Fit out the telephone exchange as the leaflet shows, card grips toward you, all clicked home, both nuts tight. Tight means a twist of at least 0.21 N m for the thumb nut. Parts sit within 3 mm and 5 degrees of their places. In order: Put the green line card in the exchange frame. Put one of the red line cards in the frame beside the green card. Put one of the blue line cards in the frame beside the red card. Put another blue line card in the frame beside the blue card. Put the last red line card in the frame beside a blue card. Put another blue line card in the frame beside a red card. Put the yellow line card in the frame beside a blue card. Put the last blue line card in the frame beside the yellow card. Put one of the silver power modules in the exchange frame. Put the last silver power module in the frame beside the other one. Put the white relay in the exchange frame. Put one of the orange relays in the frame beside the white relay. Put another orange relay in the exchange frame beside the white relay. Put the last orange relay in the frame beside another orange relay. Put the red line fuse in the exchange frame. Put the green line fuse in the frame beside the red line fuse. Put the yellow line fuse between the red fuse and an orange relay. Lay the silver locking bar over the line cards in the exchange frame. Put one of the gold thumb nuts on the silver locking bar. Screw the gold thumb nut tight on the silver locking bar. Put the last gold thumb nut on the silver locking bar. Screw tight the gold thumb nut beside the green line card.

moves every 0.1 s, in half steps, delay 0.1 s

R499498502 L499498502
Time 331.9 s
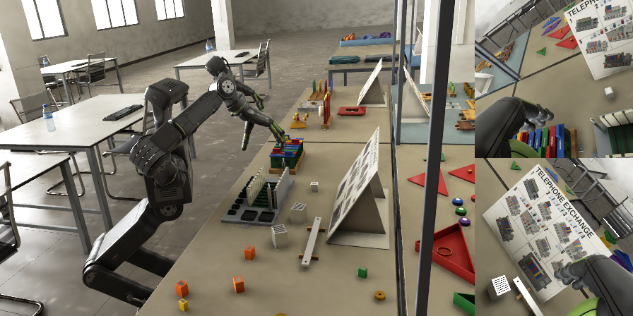C521 R508605552500600500600500510096t515488623i521606624m504606625r487607622l472604602e430590507 L498603648500600499401500489096t515512623i521394624m504394625r487393622l472396602e471588715

R499496502 L499496502
R499488502e500490500 L499488502e500490500
R499476502e500478500 L499478502e500478500
R499466502e500468500 L499468502e500468500
R498458504e500462500 L498460504e500462500
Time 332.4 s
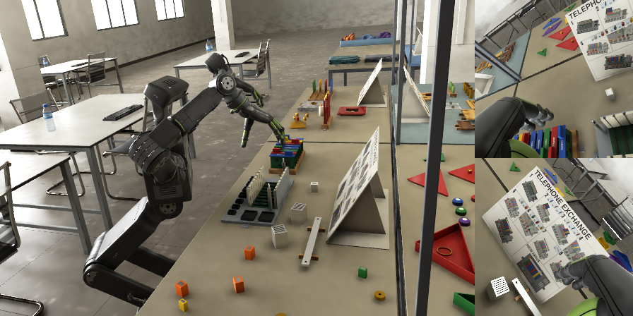C521 R508601552500600500600500510096t515488623i521606624m504606625r487607622l472604602e430585507 L498599648500600499401500489096t515512623i521394624m504394625r487393622l472396602e471584715

R498450504e501456503 L498450504e499456497
R501450503e500454504 L499448502e499454497
R499454502e499458502 L499454502e499458497
R499458502e500462500 L499460502e500460500
R499462502e501464498 L499464502e502462501
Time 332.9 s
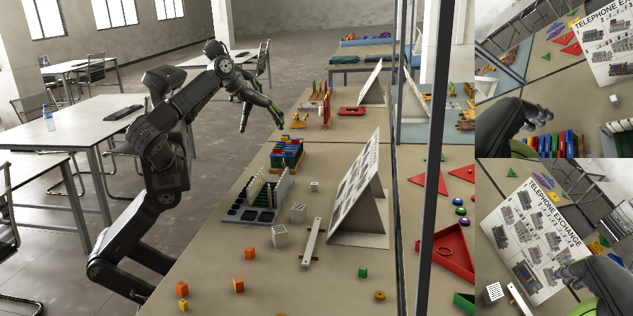C521 R508588552500600500600500510096t515488623i521606624m504606625r487607622l472604602e430573507 L498586648500600499401500489096t515512623i521394624m504394625r487393622l472396602e471572714

R499460502e501462498 L499460502e502460501
R499456502e500458500 L501458503e500460500
R499458502e500460500 L498458504e500460500
R498458504e500460500 L498458504e500460500
R498456504e500460500 L499456502e500458500
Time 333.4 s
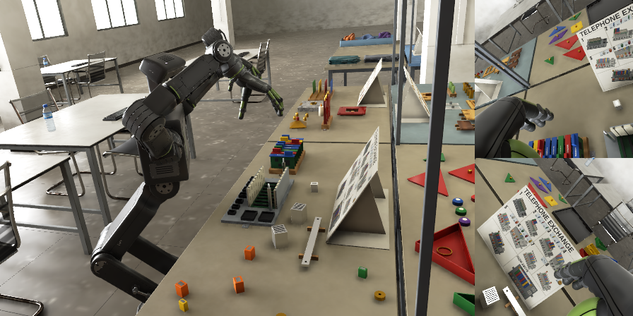C521 R508577552500600500600500510096t515488623i521606624m504606625r487607622l472604602e430562507 L498575648500600499401500489096t515512623i521394624m504394625r487393622l472396602e471561714

R499458502e500460500 L499460502e500460500
R497460501e500462500 L497460503e500460500
R497458503e500460500 L497458503e500460500
R498456504e500460500 L497458501e500460500
R499458502e500462500 L499460502e500462500
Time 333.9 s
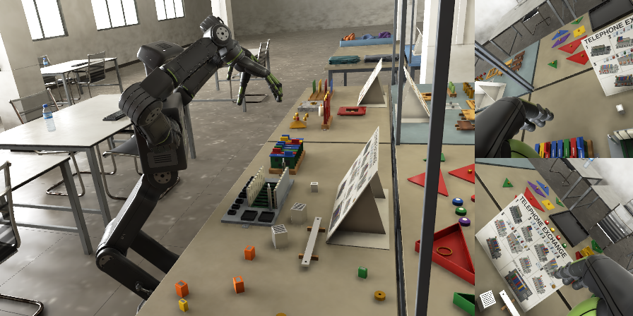C521 R508566552500600500600500510096t515488623i521606624m504606625r487607622l472604602e430551507 L498564648500600499401500489096t515512623i521394624m504394625r487393622l472396602e471550714

R497462501e501464498 L498464504e502464501
R497460503e501462498 L497460503e502462501
R497458503e500460500 L497458501e500458500
R497460503e500460500 L497460501e500460500
R497466503e499464497 L497466503e501464503
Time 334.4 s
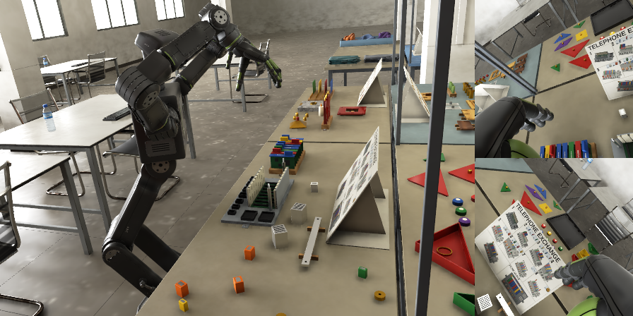C521 R508555552500600500600500510096t515488623i521606624m504606625r487607622l472604602e430541507 L498553648500600499401500489096t515512623i521394624m504394625r487393622l472396602e471539714

R497474501e500472494 L497476503e503470503
R497486501 L497486503
hold
R497496503
hold
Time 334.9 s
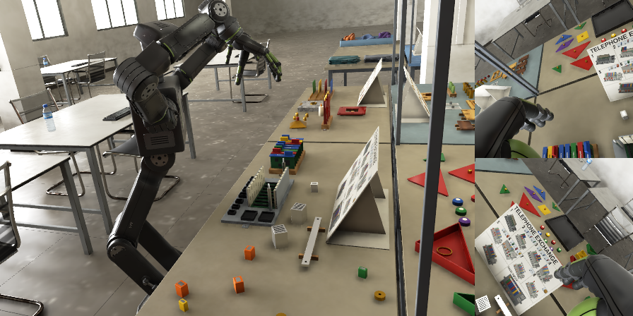C521 R508553552500600500600500510096t515488623i521606624m504606625r487607622l472604602e430537506 L498550648500600499401500489096t515512623i521394624m504394625r487393622l472396602e471535715

hold
hold
L499498502 B500503496
B500512485
B500525469
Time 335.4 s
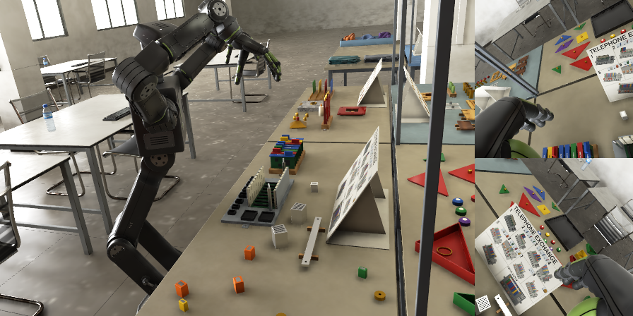C521 R507553551500600501600500508096t515488623i521606624m504606625r487607622l472604602e428537508 L498550647500600499400500491096t515512623i521394624m504394625r487393622l472396602e473535716

B501538454
B502547443
B503553435
B503556432
B503555433
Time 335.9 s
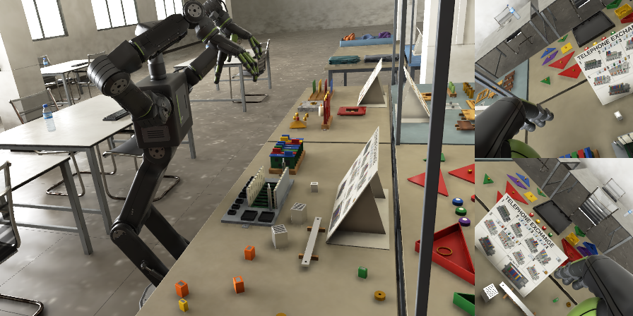C521 R488552560500600500599500486096t515488623i521606624m504606625r487607622l472604602e402536533 L500550656500600498401500513096t515512623i521394624m504394625r487393622l472396602e490536726

B503550438
B502542448
B501531461
B501519476
hold
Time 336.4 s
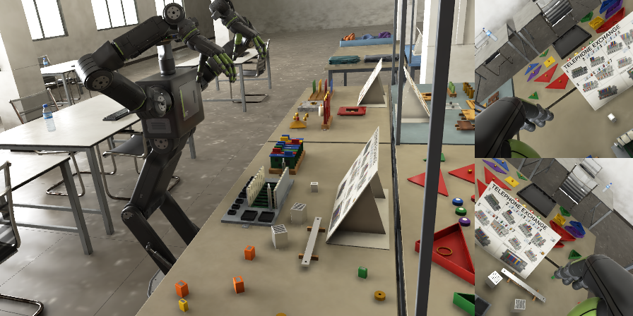C521 R475552568500600500595500469096t515488623i521606624m504606625r487607622l472604602e385537556 L504550660500600498405500530096t515512623i521394624m504394625r487393622l472396602e506535730

hold
hold
hold
hold
hold
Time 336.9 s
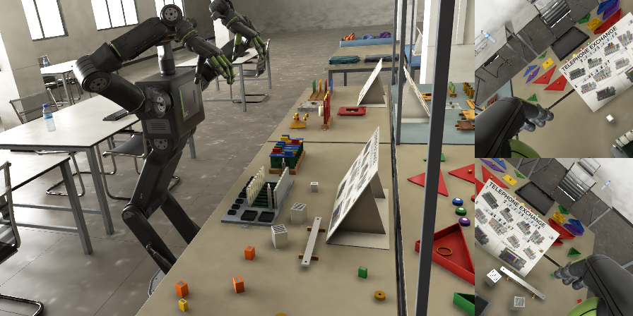C521 R475552566500600501595500469096t515488623i521606624m504606625r487607622l472604602e385537556 L504550658500600499405500530096t515512623i521394624m504394625r487393622l472396602e506535730

hold
hold
hold
hold
hold
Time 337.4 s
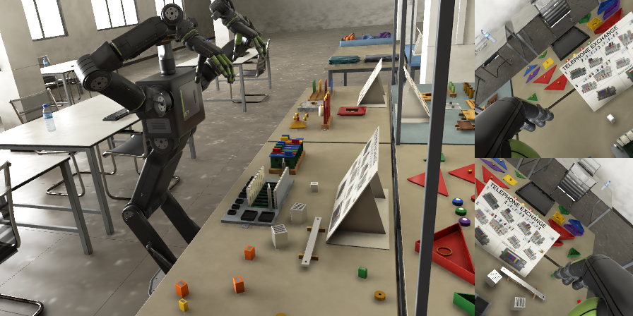C521 R475552566500600500595500469096t515488623i521606624m504606625r487607622l472604602e385537556 L504550658500600499405500530096t515512623i521394624m504394625r487393622l472396602e506535730

Li499500500m500510500r500504501
Li497500500m500534493r500524499l501512505
Li495500500m501554471r501557481l504543504
Li495500500m502547457r502558455l507562480
Lm502524463r503535451l505548456
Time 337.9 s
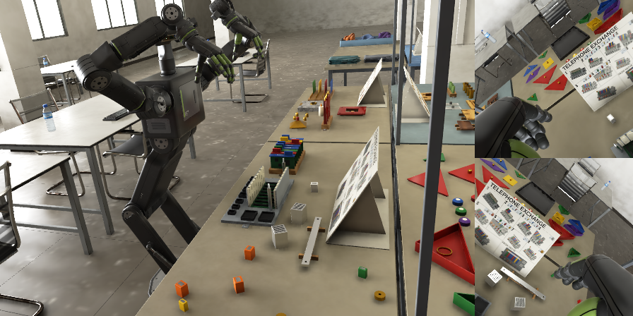C521 R475552567500600500595500469096t515488623i521606624m504606625r487607622l472604602e385537556 L504550659500600499405500530075t515512623i516395624m505450597r489451600l476442604e506535730

Lm501507482r501510470l502519458
Lm500502493r501501491l500501480
Lm500500495r500500495l501500494
Lm500500496r500499495l501499496
Lr500500498l501500498
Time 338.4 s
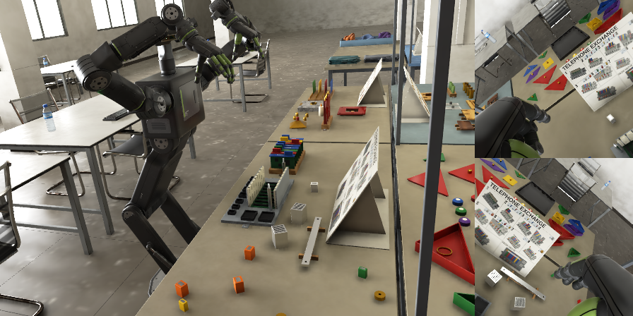C521 R475552567500600500595500469096t515488623i521606624m504606625r487607622l472604602e385537556 L504550659500600499405500530072t515512623i515395624m506456575r490460567l479461560e506535730

Lr500500499l500499499
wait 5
R497518492500504500500 L503516512t500498501i500504501e500504520
R494542478500508500500 L512538523t500488502i500517502e498506540
R492564466500514500500 L519558532t500488501i500517501e493508562
R490578457500516500500 L522572540t500488500i500513500e488510575
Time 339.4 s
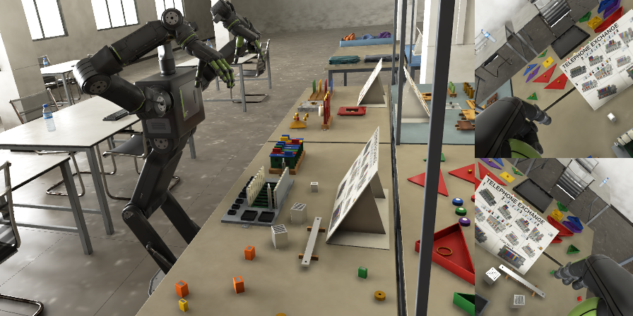C521 R474559563500600500594500465096t515488623i521606624m504606625r487607622l472604602e384543553 L506556661500600499405500530060t515506624i515407626m506456574r490460567l479461560e506537738

R489586450500518500500 L525582543499500502500t500493500i500504500e485514576
R490588446498518499500 L525584543i500506500e493528567
R492590447498518499500 L525584543501500503500t500496498e504546556
R491590449499518502500 L527584544t500498500i500501500e509556551
R492586451499518502500e549666477 L530584543t500488500i501512499m500500499r500499498l500500499e505558550
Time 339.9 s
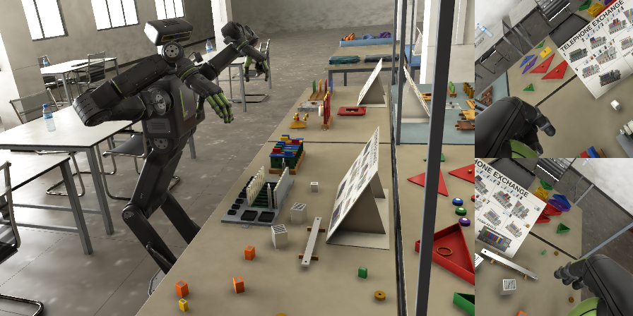C521 R472586547501600501585500448096t515488623i521606624m504606625r487607622l472604602e386574543 L514581673498600499405498530042t515494624i515418625m506456574r490460567l479461560e505546756

R493580454497516501500e545652495 L528584542t500495500i500501500m501500500r500500499e499556548
R490568461499514502500e516602509 L525584543499500502500m501500500e499564548
R488548473499512502500e497552512 L524584545t499500500m500500501r500500501
R489524485e491520507 L524584545500500500500m499500500
R495506496497502501500 L525584543t500499500
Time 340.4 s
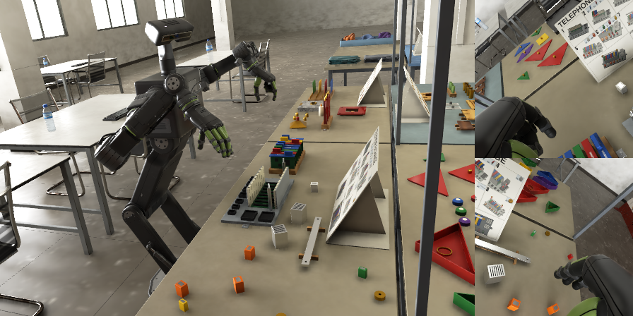C521 R471602537501600501579500438096t515488623i521606624m504606625r487607622l472604602e391600544 L521603683497600499405497530035t515488624i515419625m507456575r490460566l478461559e503563769

L526584541502500501500
L528584542
L529582540
L525578539
L516562533500500500500
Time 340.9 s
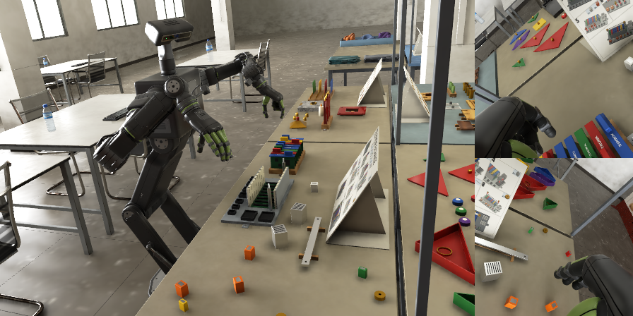C521 R471602537500600500579500438096t515488623i521606624m504606625r487607622l472604602e390599544 L529626694496600500405496531035t515488624i515419625m506456574r490460566l478461559e497576779

R497498503 L513544525
L507522514
L502506505
hold
hold
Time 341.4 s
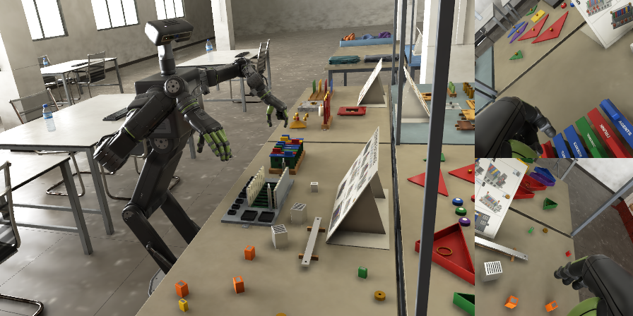C521 R471602537500600500579500438096t515488623i521606624m504606625r487607622l472604602e390599544 L531635698496600501405496531035t515488624i515419625m506456574r490460566l478461559e495579781

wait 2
R498496504 L497496501
R498494504 L497496503
L497496503
R497496503
hold
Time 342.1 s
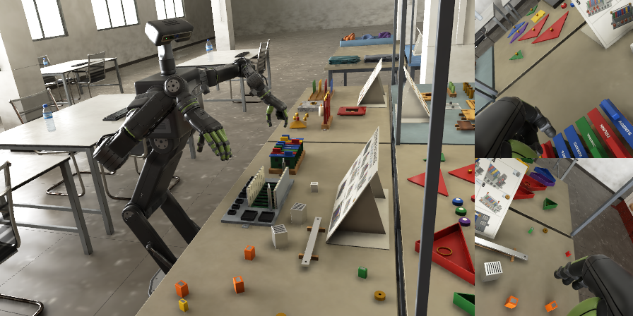C521 R470602537500600500579500438096t515488623i521606624m504606625r487607622l472604602e390598543 L531634698496600500405496531035t515488624i515419625m506456574r490460566l478461559e495579782

hold
L495516496
L493536491
L493554486e518512484
L494566484
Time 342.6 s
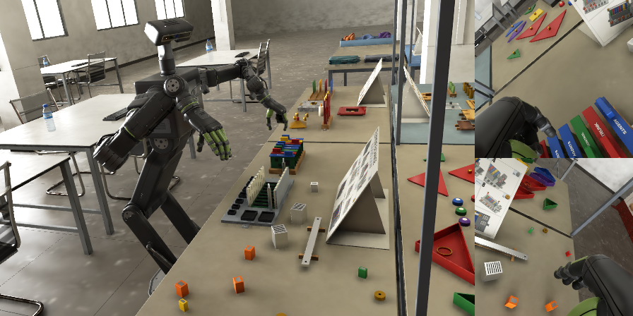C521 R470602537500600500579500438096t515488623i521606624m504606625r487607622l472604602e390598543 L530642696496600501405496531035t515488624i515419625m506456574r490460566l478461559e497581779

L495572485
L495570491497500501500
L494556498
L497540501
L497520501
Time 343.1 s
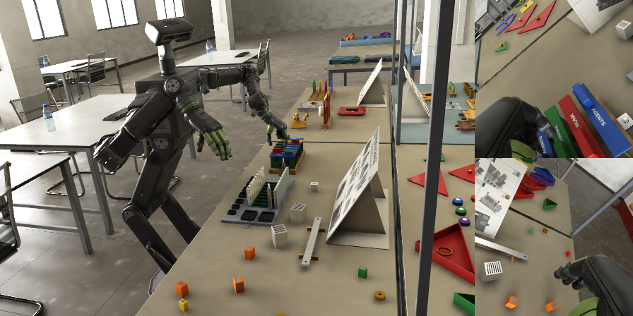C521 R470602537500600500579500438096t515488623i521606624m504606625r487607622l472604602e390599544 L530658694495600500405496531035t515488624i515419625m506456574r490460566l478461559e500588776

hold
L499498502
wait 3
L501498503
hold
hold
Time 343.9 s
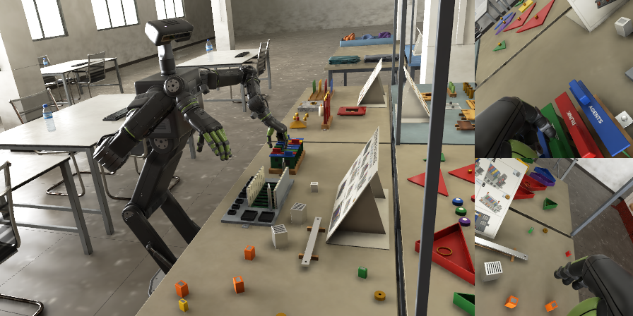C521 R470602537500600500579500438096t515488623i521606624m504606625r487607622l472604602e390599543 L530659694495600500405496531035t515488624i515419625m506456574r490460566l478461559e500588775

hold
Lt500488500i500512500
hold
Lt500489500i500510500
Lt500498499i500503499r500500499
Lt501494498i501508498m500500497r500500497l500500498
Lt501489497i501512497l501500497
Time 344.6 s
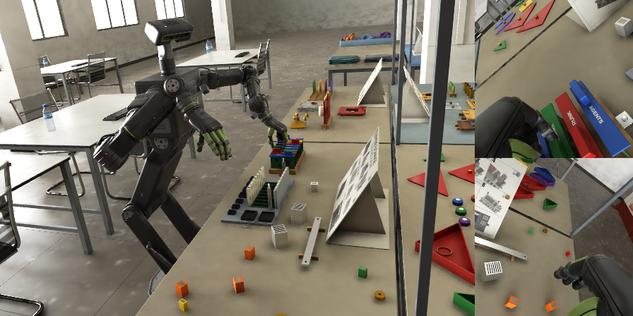C521 R470602537500600500579500438096t515488623i521606624m504606625r487607622l472604602e390599543 L530659694495600500405496531021t515478624i515429625m506457573r490460565l478461559e500588775

L499482502m500500497r500500497
L499456502t501488498i502512498m500500497r500500497l501499498
L497428501m500500497r500500497l501499498e497464507
L497408501m500500497r500500497l500500498
L496402494i501513497m500500497r500500497l500500498
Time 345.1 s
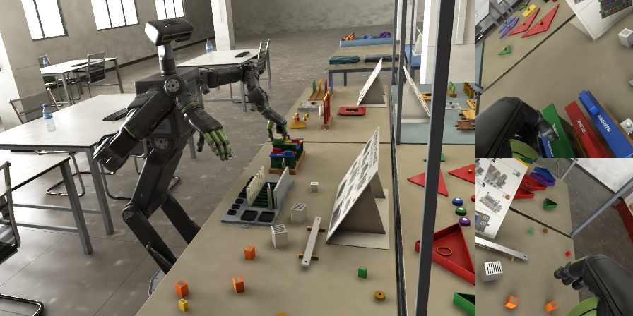C521 R470602537500600500579500438096t515488623i521606624m504606625r487607622l472604602e390599543 L530645694496600499405496531019t515477624i516429625m506457568r490460560l479460555e499582777

L493404482
L486416461502500501500m500500497r500499498l500499498
L480434439
L474452422e554464419
L472468412m500499498r499499499l500499499e554468403
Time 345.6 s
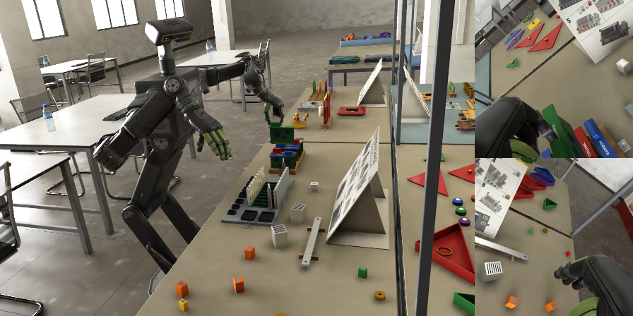C521 R470602537500600500579500438096t515488623i521606624m504606625r487607622l472604602e390598543 L526625681495600500405495531019t515477624i515429625m506456564r490459558l479459552e508573765

L472484408501500503500e551480395
L470494407e542484390
L469496409r500499499
L470496411
L472506417
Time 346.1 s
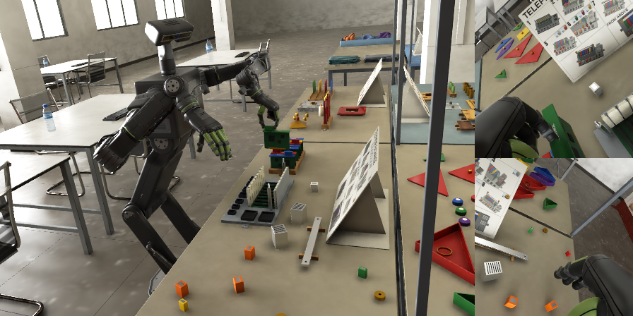C521 R470602537500600500579500438096t515488623i521606624m504606625r487607622l472604602e390599543 L518623655494600501405494530020t515477624i515429625m506455563r490458556l478458551e519568736

L477520427500500500500
L482532451
L490536478
L496532498e501512492
L500520504e501506498
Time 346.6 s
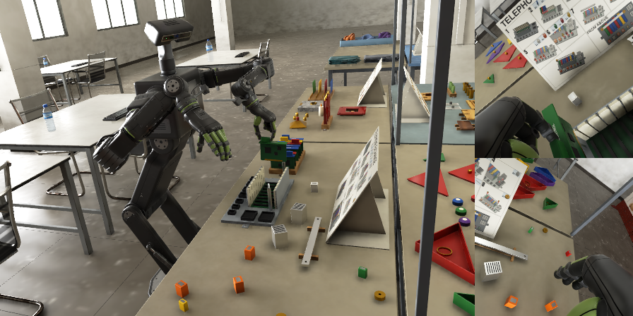C521 R470602537500600500579500438096t515488623i521606624m504606625r487607622l472604602e390598543 L514632643493600502405493530020t515477624i515429625m506455563r490458556l478458551e520573722

L500508504
hold
hold
hold
hold
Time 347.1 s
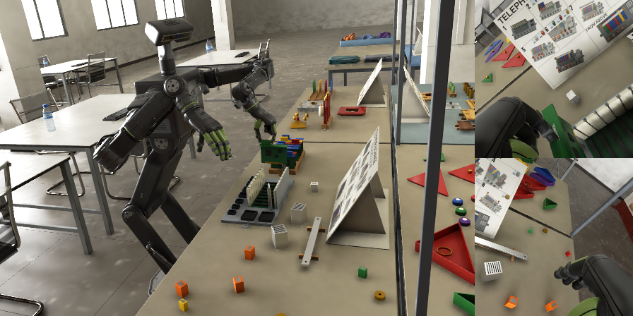C521 R470602537500600500579500438096t515488623i521606624m504606625r487607622l472604602e390599543 L515633643494600501405494530020t515477624i515429625m506455563r490458556l478458551e520573722

L497498503499500502500
L497502503497500503500
L498508504
L498514504
L498514504
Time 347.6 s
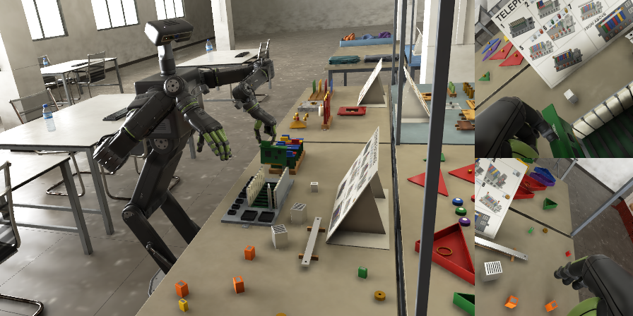C521 R470602537500600500579500438096t515488623i521606624m504606625r487607622l472604602e390598543 L514635643492600500405493530020t515477624i515429625m506455563r490458556l478458551e521575723

L497512501
L497506501
hold
hold
L500498504
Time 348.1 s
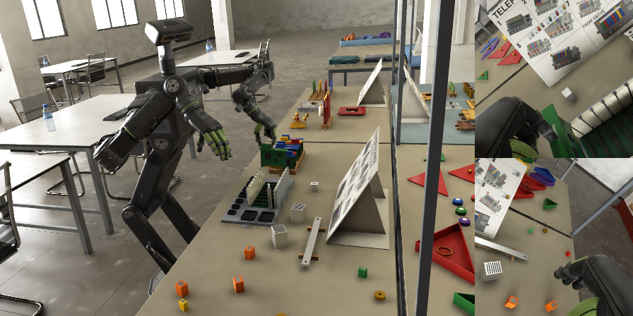C521 R470602537500600500579500438096t515488623i521606624m504606625r487607622l472604602e390598543 L514637643492600500405493530020t515477624i515429625m506455563r490458556l478458551e521576722

L503500503501500503500
L504502502
L504502502500498500500
L501504503499498497500
L497508501499500497500
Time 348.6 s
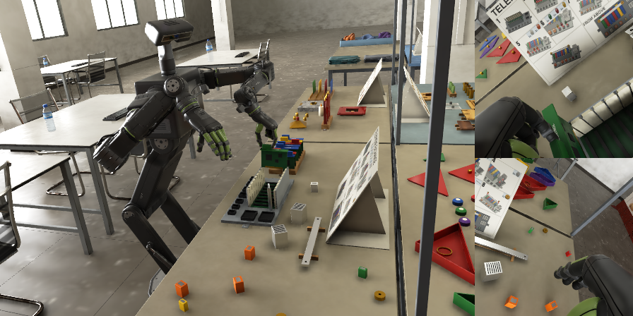C521 R470602537500600500579500438096t515488623i521606624m504606625r487607622l472604602e390598543 L515638643492600500405492530020t515477624i515429625m506455563r490458556l478458551e521577723

L497506503
hold
hold
hold
L497508503499500497500
L495520502498500495500
